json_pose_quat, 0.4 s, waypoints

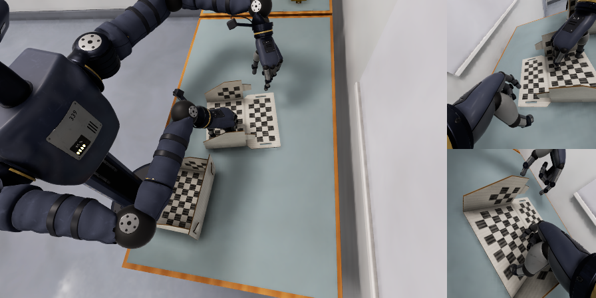R 425 233 16, 0 0 -100, 64 77 0, 47, tips 14 4 123, 15 90 124, 6 43 74, -10 41 66, -21 39 60. L 498 421 81, -16 -15 -98, -71 71 1, 47, tips 15 -5 123, 15 -90 124, 6 -44 74, -10 -40 66, -21 -39 60. Camera 685 -177 764, -28 39 -88, 93 34 -14
{"right": {"position": [0.425, 0.233, 0.016], "rotation": [0.000, -0.342, -0.940, 0.000], "gripper": 0.047, "thumb": [0.014, 0.004, 0.123], "index": [0.015, 0.090, 0.124], "middle": [0.006, 0.043, 0.074], "ring": [-0.010, 0.041, 0.066], "little": [-0.021, 0.039, 0.060]}, "left": {"position": [0.498, 0.421, 0.081], "rotation": [0.103, 0.381, -0.918, 0.037], "gripper": 0.047, "thumb": [0.015, -0.005, 0.123], "index": [0.015, -0.090, 0.124], "middle": [0.006, -0.044, 0.074], "ring": [-0.010, -0.040, 0.066], "little": [-0.021, -0.039, 0.060]}}

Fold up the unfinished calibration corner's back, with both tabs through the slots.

{"right": {"position": [0.425, 0.232, 0.000], "rotation": [0.000, -0.344, -0.939, 0.008], "gripper": 0.033, "thumb": [0.015, 0.013, 0.123], "index": [0.016, 0.080, 0.125], "ring": [-0.010, 0.040, 0.067]}, "left": {"position": [0.556, 0.379, 0.061], "rotation": [0.079, 0.243, -0.967, 0.001], "thumb": [0.015, -0.004, 0.123], "index": [0.015, -0.089, 0.124], "middle": [0.006, -0.044, 0.075], "little": [-0.021, -0.039, 0.059]}}
